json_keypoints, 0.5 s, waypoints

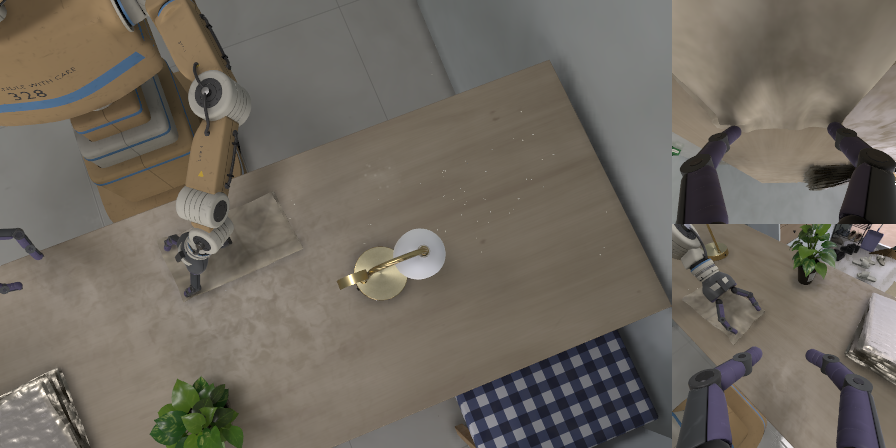R 486 -143 979, 57 44 -70, 62 -79 0, 50, tips 0 -33 146, 0 33 146. L 555 76 774, 5 -57 -82, 100 9 0, 100, tips 0 59 146, 0 -58 147. Camera 772 382 1937, -16 6 -99, 37 93 0
{"right": {"points": [418.6, -195.9, 1062.8, 464.9, -115.3, 979.3, 507.9, -170.2, 979.3], "thumb": [0.0, -33.4, 145.6], "index": [0.0, 32.9, 146.3]}, "left": {"points": [549.5, 144.5, 872.4, 614.9, 80.8, 774.0, 495.0, 70.5, 774.6], "thumb": [0.0, 58.7, 145.8], "index": [0.0, -58.2, 146.7]}}

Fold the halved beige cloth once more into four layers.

{"right": {"points": [418.8, -196.0, 1062.7, 464.9, -115.2, 979.2, 508.2, -170.4, 979.2], "thumb": [0.0, -33.6, 145.6], "index": [0.0, 32.7, 146.1]}, "left": {"points": [550.4, 143.5, 864.3, 616.4, 79.9, 766.0, 496.1, 69.3, 766.3], "thumb": [0.0, 58.8, 145.8], "index": [0.0, -58.0, 146.4]}}
